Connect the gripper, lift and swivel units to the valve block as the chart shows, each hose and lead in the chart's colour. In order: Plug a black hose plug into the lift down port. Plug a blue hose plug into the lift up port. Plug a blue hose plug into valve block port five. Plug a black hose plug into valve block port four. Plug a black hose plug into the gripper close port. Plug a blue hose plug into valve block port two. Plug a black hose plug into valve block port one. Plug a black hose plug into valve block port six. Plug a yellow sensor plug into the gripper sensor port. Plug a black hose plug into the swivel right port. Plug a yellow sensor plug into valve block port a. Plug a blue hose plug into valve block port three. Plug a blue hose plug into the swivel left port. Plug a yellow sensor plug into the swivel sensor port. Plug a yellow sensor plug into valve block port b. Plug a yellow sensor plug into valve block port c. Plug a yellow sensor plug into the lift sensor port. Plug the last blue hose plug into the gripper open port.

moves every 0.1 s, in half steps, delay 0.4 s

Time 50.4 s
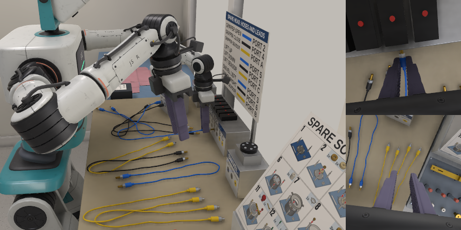C526 R505602434518598508540500408027e447565377 L531656540508600501516500401012e468574585

L510498502
L516500503501500496500
L520500503
L520500503499500494500
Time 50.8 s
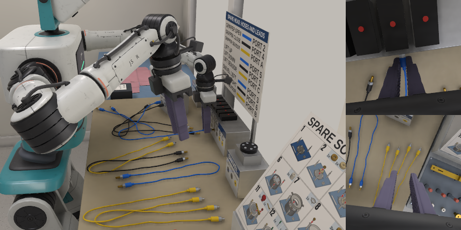C526 R505602434519598508540500408027e447565377 L532656540507600501516500401012e469575584

L522500504
L526500504
L528500505501500494500
L522500504
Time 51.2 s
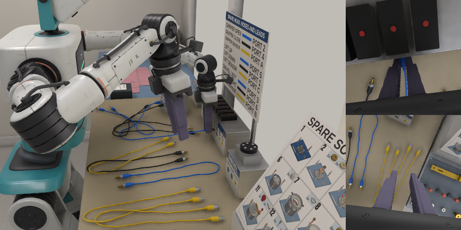C526 R505602434519598508540500408027e447565377 L534656540508600502516500401012e469576583

L522500504
hold
L514500502e499488504
L506498501499500496500
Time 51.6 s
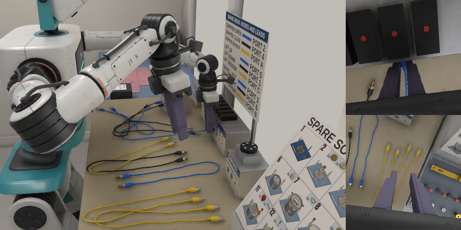C526 R505602434519598508540500408027e447565377 L535656540508600502516500401012e469576582

L500498500498500500500
L496498499
L494498497500500500500
hold
